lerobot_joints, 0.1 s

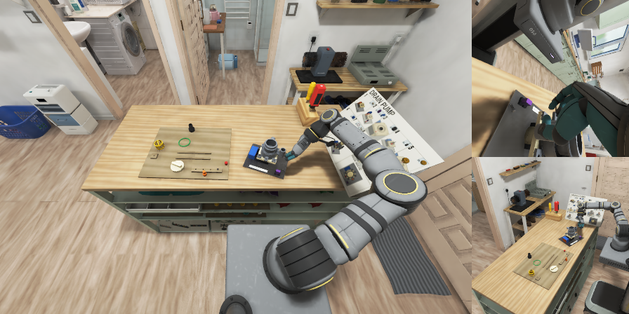R joints -112 -70 -103 83 -24 91 -138, 449 -70 102, 23 33 -92, -73 68 6, 6, tips 14 26 91, 15 53 92, 5 36 62. Torso joints 591. Base. Head 0 53. Camera 14 158 675, 60 0 -80, 0 -100 0
{"j1.pos": -111.6, "j2.pos": -70.5, "j3.pos": -103.1, "j4.pos": 82.6, "j5.pos": -23.6, "j6.pos": 90.8, "j7.pos": -137.5, "grip.pos": 7, "thumb_x.pos": 14.4, "thumb_y.pos": 26.2, "thumb_z.pos": 90.5, "index_x.pos": 14.7, "index_y.pos": 53.0, "index_z.pos": 91.7, "middle_x.pos": 5.1, "middle_y.pos": 36.4, "middle_z.pos": 62.2, "t1.pos": 590.9, "forward.pos": 0.0, "left.pos": 0.0, "turn_left.pos": 0.0, "pan.pos": -0.1, "tilt.pos": 52.9}

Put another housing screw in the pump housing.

{"j1.pos": -114.8, "j2.pos": -71.2, "j3.pos": -103.1, "j4.pos": 80.2, "j5.pos": -26.9, "j6.pos": 95.3, "j7.pos": -143.7, "grip.pos": 7, "thumb_x.pos": 14.2, "thumb_y.pos": 26.1, "thumb_z.pos": 90.4, "index_x.pos": 14.4, "index_y.pos": 53.1, "index_z.pos": 91.8, "middle_x.pos": 5.1, "middle_y.pos": 36.4, "middle_z.pos": 61.6, "t1.pos": 590.9, "forward.pos": 0.0, "left.pos": -0.1, "turn_left.pos": 0.0, "pan.pos": 0.1, "tilt.pos": 52.9}
